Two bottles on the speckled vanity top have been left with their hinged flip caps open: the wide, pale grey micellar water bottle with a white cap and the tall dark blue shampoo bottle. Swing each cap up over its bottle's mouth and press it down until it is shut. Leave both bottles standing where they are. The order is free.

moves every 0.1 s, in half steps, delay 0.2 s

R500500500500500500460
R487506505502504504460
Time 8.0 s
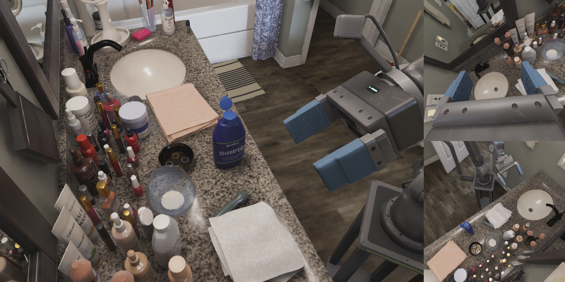C548 R525571310416547473489533594094

R467518516505508511460
R446530525510510514460
R431538532511508515460
R429540531511504512460
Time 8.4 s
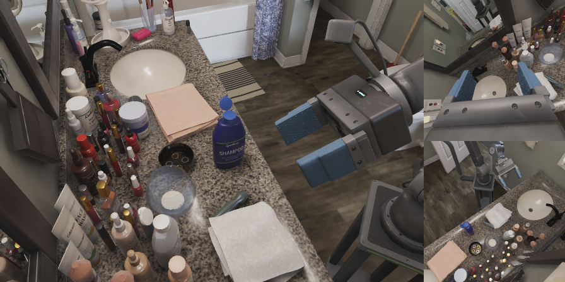C548 R519575313412542479491529595073

R443536526509500509460
R455528519507498505460
R459524520505496503460
R456524521503494502462
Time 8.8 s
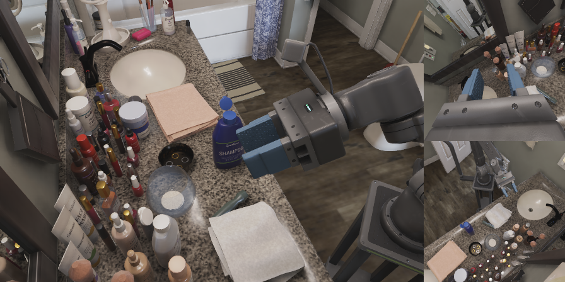C548 R506582318409538482490522597037

R452530520504490498500
R449536520506486495500
R444544524506484492500
R433548526506478492500
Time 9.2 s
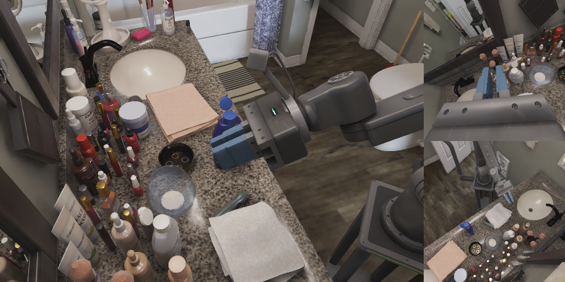C548 R496588323411540478484519597001

R426554529506470492500
R427558527506466492500
R433556526506466492500
R437554524507464493500
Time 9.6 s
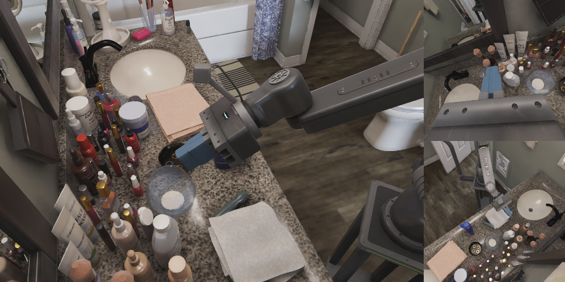C548 R482599328420546462466517593000

R442552523506464495500
R446550521507464497500
R450548519509466501500
R455550519509466504500
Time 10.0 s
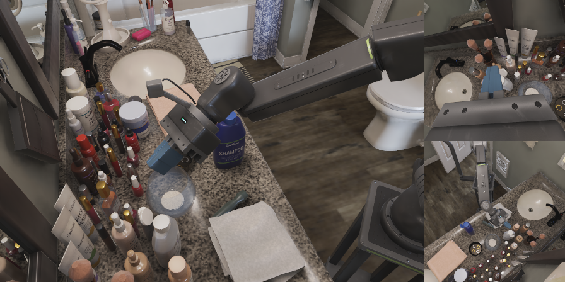C548 R469611333434552446444514581000

R456550518508466506500
R459548517509466509500
R464546514508466510500
R472540512506472509500
